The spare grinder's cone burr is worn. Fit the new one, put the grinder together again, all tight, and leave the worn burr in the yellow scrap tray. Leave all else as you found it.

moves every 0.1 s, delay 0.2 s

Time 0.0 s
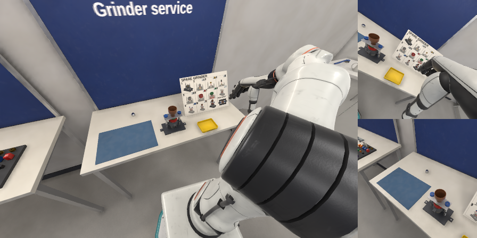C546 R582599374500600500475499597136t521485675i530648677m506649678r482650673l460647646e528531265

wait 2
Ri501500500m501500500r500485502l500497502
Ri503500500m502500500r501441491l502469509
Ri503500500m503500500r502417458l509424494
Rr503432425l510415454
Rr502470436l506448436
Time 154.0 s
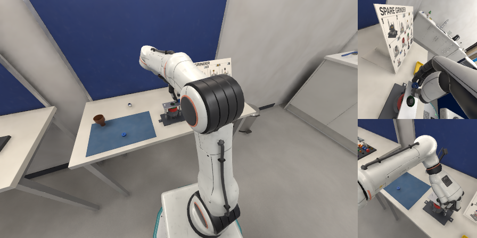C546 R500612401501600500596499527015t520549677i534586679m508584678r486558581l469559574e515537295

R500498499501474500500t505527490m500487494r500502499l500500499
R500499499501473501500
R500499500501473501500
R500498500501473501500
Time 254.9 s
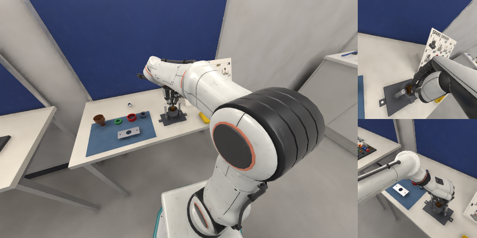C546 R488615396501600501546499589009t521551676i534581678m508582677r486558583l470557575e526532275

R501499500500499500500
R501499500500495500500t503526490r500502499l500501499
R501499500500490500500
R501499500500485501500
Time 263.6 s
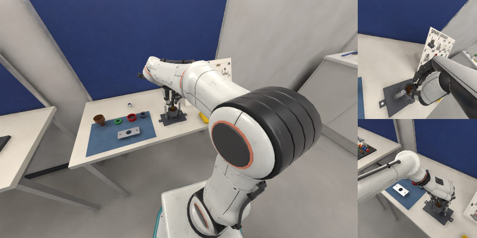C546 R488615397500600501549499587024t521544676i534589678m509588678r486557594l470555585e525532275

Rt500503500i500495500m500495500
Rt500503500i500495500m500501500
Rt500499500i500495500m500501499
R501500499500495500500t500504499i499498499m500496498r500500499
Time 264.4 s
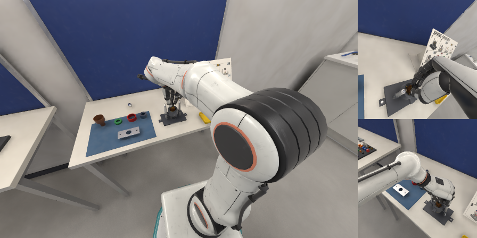C546 R488616396501600501541499591011t522549676i533581678m509582677r486557593l470556584e526532274

R501499499500476501500t501522492i498489496m499489495r500500496
R501499499501479501500t501524491i497489495m499488494r500501496l500501497
R501499499501480501500r500501496l500500497
R501499499500482501500i498489496r500501496l500501497
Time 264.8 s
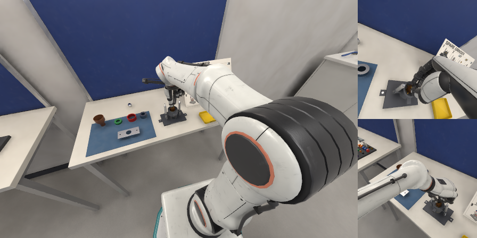C546 R488616396501600500510500599009t523550676i533580677m509581677r486557588l470557579e529532269

R501499500500483501500t500523492m500488495r499501496l500501497
R501498500500484501500
R501498499500485501500r499502498l500501498
R500499499500484501500
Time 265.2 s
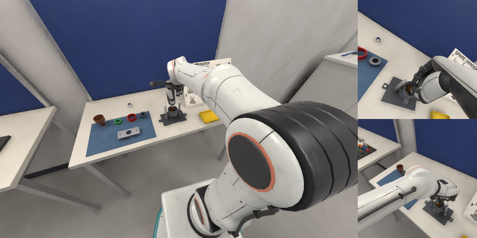C546 R488616396501600500481500598008t523551675i533580677m508581677r486558583l470558575e530532268

R500499500500483501500
R500499500500483501500r500502499l500500499
R500499500500483501500
R500499500500481501500
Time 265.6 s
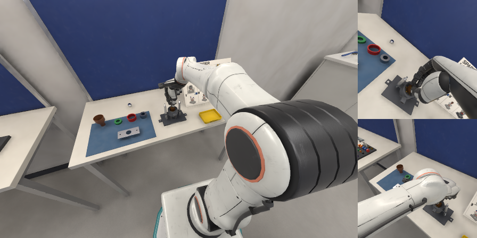C546 R489616396500600501457500590008t523551676i534579677m509581677r486559580l469559573e529532270

R500499500499480500500
R500499500499479500500
R500499500499477501500
R500499500499475501500
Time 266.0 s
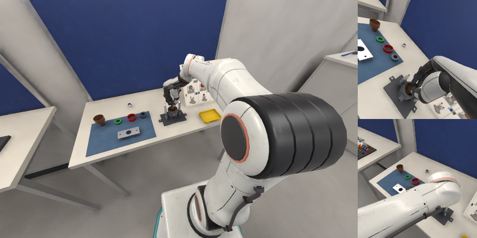C546 R489615396500600501434499575008t523550676i534579677m509581677r486561580l469559572e529532275

R500499500499475500500t499524491m499489495
R499499500499479500500
R499499500499485500500
R500499500499492500500
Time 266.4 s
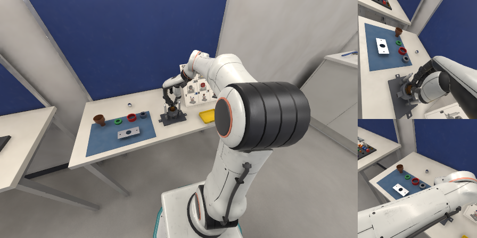C546 R489615396500600501410500543008t523550676i534579677m509580677r486561580l469559572e528534284

hold
hold
Rt499519494i498493498m500492497
Rt499506498i499498499m500497499
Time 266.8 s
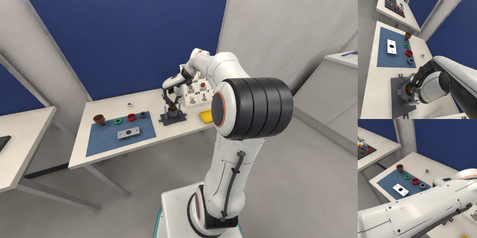C546 R489615396500600500405500530008t523550676i534579677m508580677r486561580l469559572e528535289

R499499500500500500500t500499500i500501500m500501500
Rt500499500m500501500
Rt500499500i500502500m500502500
Rt500499500i500503500m500503500
Rt499497499i500507500m500507500r500499502l500499502
R501500499t498496499i500507500r500500505
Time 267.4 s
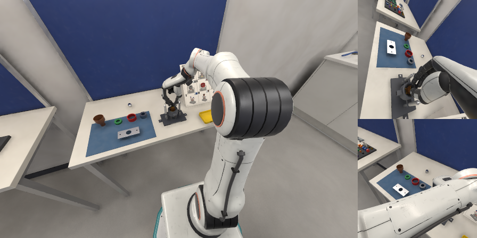C546 R489615396499600500405499530013t523546677i534580677m509581678r486561580l469559572e528535289

Rt498496500r500498505l501497507
Rt499499501i500502501r500497509l501499504
Rt499501501i500501501l501498507
Rm500501500r500499507l501499506
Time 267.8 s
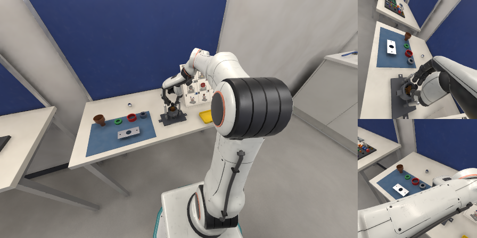C546 R489615396500600500405500530023t522543676i534587677m509588678r486560583l468558574e528535289

Rr500500503l501499505
Rr500500502
Rr500500501
R500499499500501500500
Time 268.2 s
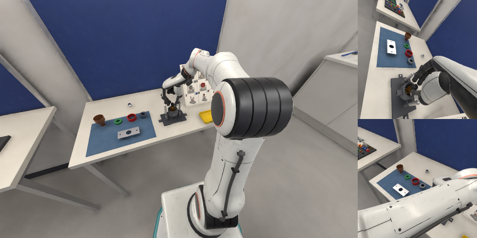C546 R489615396500600500405500530024t521543677i534589678m509589678r486557593l470555584e528535289

R500499499500506500500l500500501
R500499499500512500500
R501499499500519500500
R501499499501524500500
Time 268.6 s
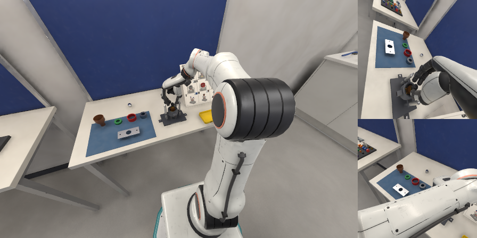C546 R489615396500600500406500534024t521543677i534589678m509589678r486557594l470555584e528534288

R501499498501524500500
R500498498501524500500
R500499499501523500500
R500499499501520500500
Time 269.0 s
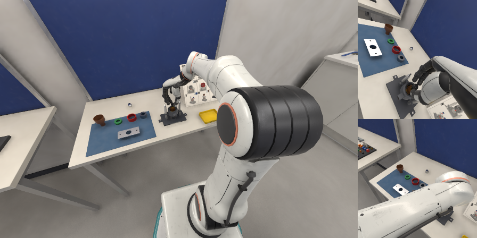C546 R489616396499600499424500565024t521543677i534589678m509589678r486557594l469555585e528533279

R501499499501519499500
R501499499501518499500
R500499499501517499500
R500499499501517499500
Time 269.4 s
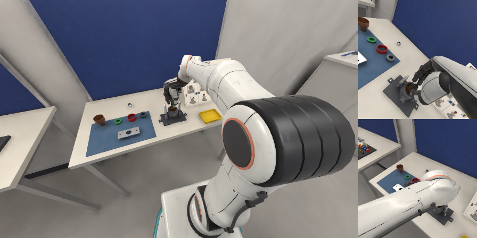C546 R489615396499600499448500585024t521543677i534589678m509589678r486557594l469555585e529532272

R500499500501516500500
R500499500501516500500
R500500499500516499500
R500500499500517499500
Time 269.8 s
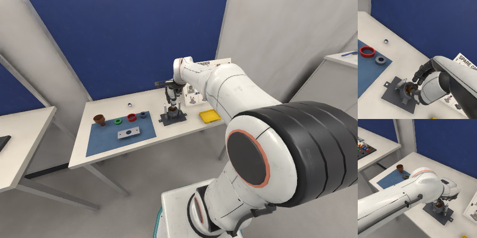C546 R488615396499600500471499596024t521543677i534589678m509589678r486557594l469555585e529532268

R501499500500517499500
R501499500500518499500
R500500499500520499500
R500501499500523499500
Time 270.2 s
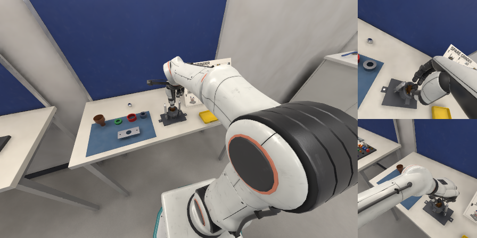C546 R488615396499600501493499600024t521543677i534589678m509589678r486557594l469555585e530532267

R500500499500525499500
R500499500500526499500
R500499500500521499500
R501500500499515499500
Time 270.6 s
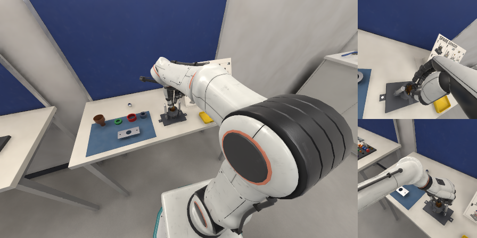C546 R488615396499600501527499596024t521543677i534589678m509589678r486557594l469555585e528532270

R501500499499508499500
hold
R501500499
Rt500504500i500496500m500498500
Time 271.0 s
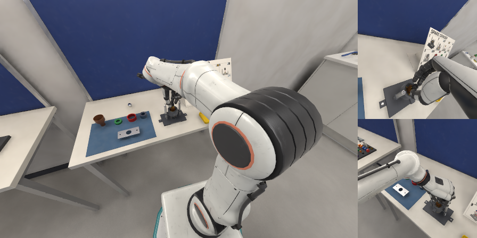C546 R488615397500600502549499587024t521543677i534589678m509589678r486557594l469555585e526532275

Rt500506500i500494500m500496500
Rt500506500i500494500
Rt500505500i500494500m500496501
Rt500500499i500494500m500496501
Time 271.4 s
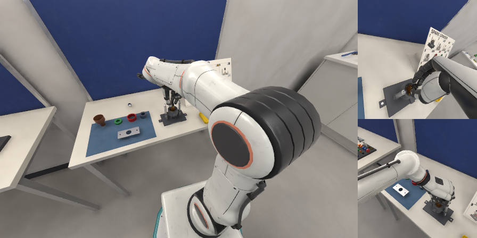C546 R488615396501600501549499587018t521547677i534585678m509587678r486557594l469555585e525532275

Ri500499499m500495500
Rt501507498i499496498m500497498
R500500499500495500500t502518495i498492497m500494496r500500497l501501497
R500500499500488500500t503526492i497487496m500490495r500500496l501501496
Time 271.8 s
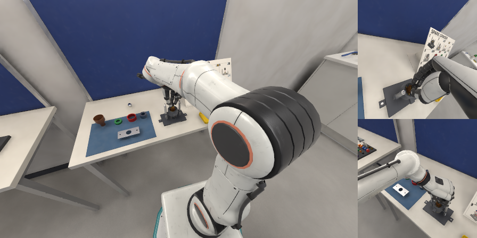C546 R488615397501600501549499587013t521548676i534581679m509583679r486557594l469555585e525532275

R501499499500481501500t502522493i498489496m500491496r500500496
R501499499500476501500t502523492i498488495m499490495r500500496l501501496
R501499499500475501500t502525491i497487495m499488495r500500496
R500499499500476501500t502527490i497487495m499488494r500501496l500501497
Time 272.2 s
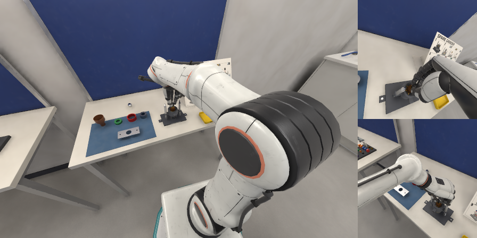C546 R488615396500600500529500596009t522551676i534580678m509583678r486557590l470556581e527532272

R501499500501478501500r500501496l500500497
R501499500501481501500r500501496l500501497
R501499500501483501500r500501496l500501497
R501499500500483501500
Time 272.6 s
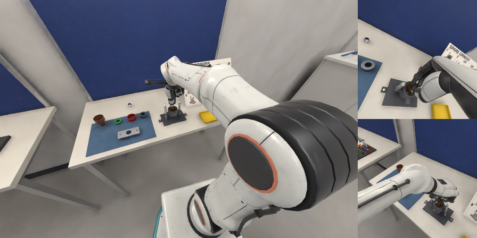C546 R488615396500600500494500600008t522552676i534579678m508582677r486558584l470557576e529532268

R501499501500483500500r499501497l500501497
R501499501500484500500
R500499501500484501500r499502498
R500500500500484501500
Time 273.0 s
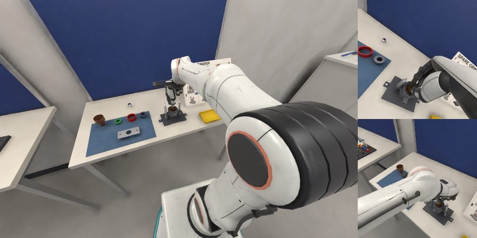C546 R488615396501600500468500595007t522552676i534579678m508582677r486559580l469559573e529532268

R500500500500484501500
R500499501500483501500
R500499501500481501500
R500500501500480501500
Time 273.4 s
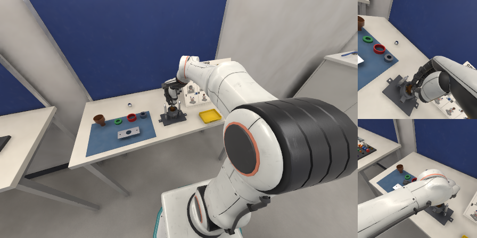C546 R489615396500600500446500584007t522552676i534579678m508582677r485560579l469559572e529532270

R499500501500478500500
R499500501500477500500
R499500501499475501500
R499500501499475501500t500527490m500490495r500501500
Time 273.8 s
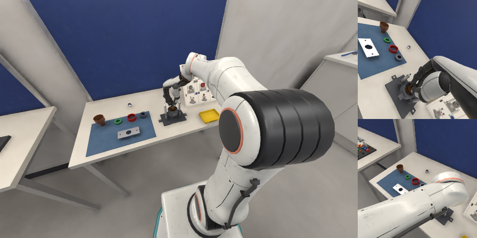C546 R489615396500600501423500563007t522551676i534578677m508582677r485560579l469559572e528532277

R499500501499479501500
R499500500499485500500
R499500500499491500500
hold
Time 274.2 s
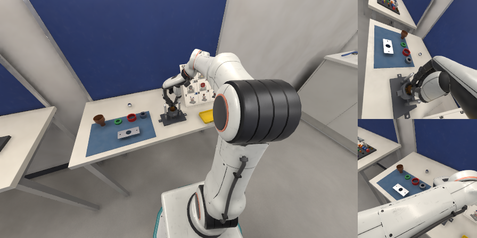C546 R489615396500600501406499535007t522551676i534578677m508581677r486561579l469559572e528534286

hold
Rt499520493i498491497m500492497
R498500500t500507498i499497499m500497499
Rt500499500i500501500m500501500
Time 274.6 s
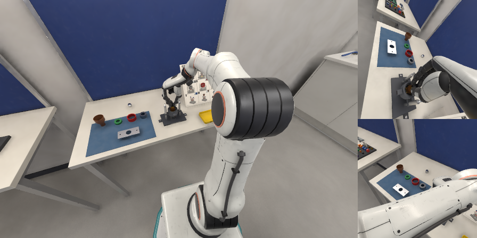C546 R489615396500600500405500530007t522551676i534578677m508581677r486561579l469559572e528535289

Rt500499500
Rt500499500i500502500m500503500
Rt500500499i500503500m500503500
Rt499496499i500508500m500506500r500499502l500499502
Ri500508500
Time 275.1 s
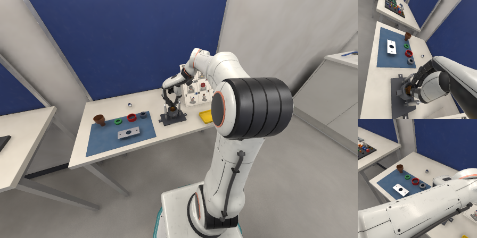C546 R489615396499600500405499530013t523547677i534580678m508583677r486561579l469559572e528535289

Rt498496500m500503501r500497508l501497507
Rt499499501r500498506l501498504
Rl501498507
Rt500501500m501500500r500500503l501499506
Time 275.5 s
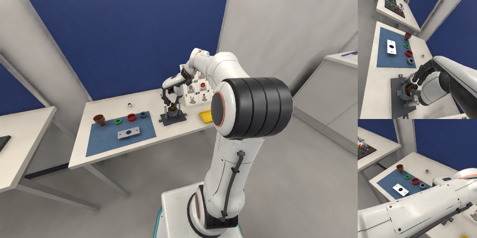C546 R489615396500600500405500530024t522543676i534588678m508589677r486559583l469558575e528535289

hold
Rr500500503
Rr500500503l500500501
Rr500500503l500500501
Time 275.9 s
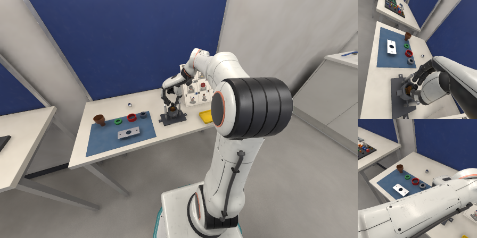C546 R489615396500600500405500530024t521544677i534589678m509589678r486558589l470555583e528535289

Rr500500503
R501499499500501500500r500499502
R501498499500506500500
R501498499500512500500
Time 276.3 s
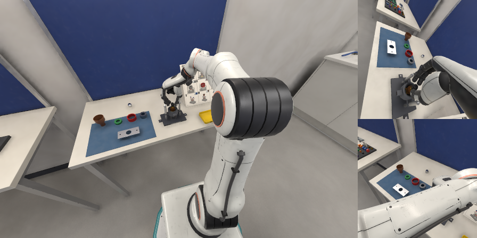C546 R489615396500600500405500530024t521544677i534589678m509589678r486558593l470555585e528535289

R500499499500519500500
R500499499501524500500
R500499498501525500500
R500498498501523500500
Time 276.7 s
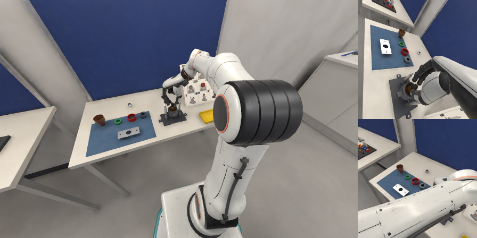C546 R489615396500600499409500542024t521544677i534589678m509589678r486557594l470555585e528534284

R500499499501522500500
R501499500501521500500
R501499499501519499500
R501499499501518499500
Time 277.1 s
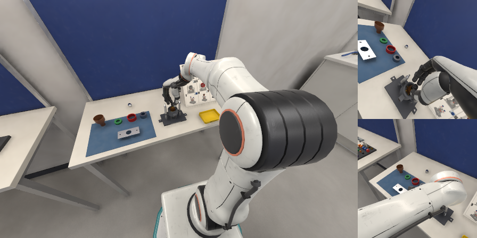C546 R488615396499600499430500572024t521544677i534589678m509589678r486557594l470555585e529532275

R500499499501517499500
R500499499501516499500
R500499499501516499500
R500499499501516500500
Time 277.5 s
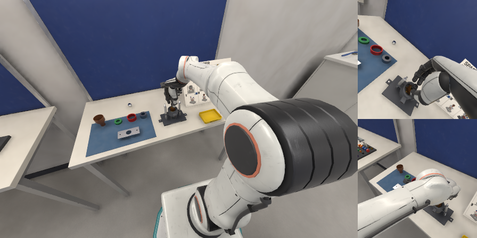C546 R489615396499600500454500589024t521544677i534589678m509589678r486557594l470555585e529532270

R500499499500516500500
R500500499500517499500
R500499500500518499500
R501499500500519499500
